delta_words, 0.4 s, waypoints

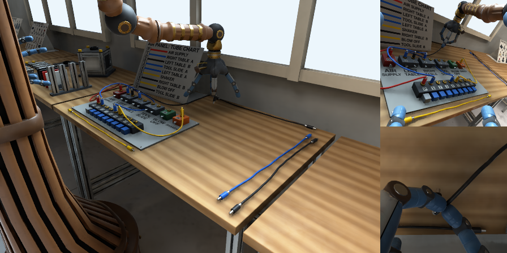R 106 430 1217, 0 100 0, 1 0 100, 0, tips 0 -9 165, 128 0 171, 0 10 165, -121 0 175. L -664 261 1173, 98 -1 19, 5 -95 -32, 195, tips 0 110 179, 110 0 179, 0 -109 179, -109 0 179. Camera 505, 0 44 90, 100 0 0

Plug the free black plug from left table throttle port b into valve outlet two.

R right 0 open 1t500506496i504500497m500492495r500500499 L right 0t500501500i500500500m500500500r499500500
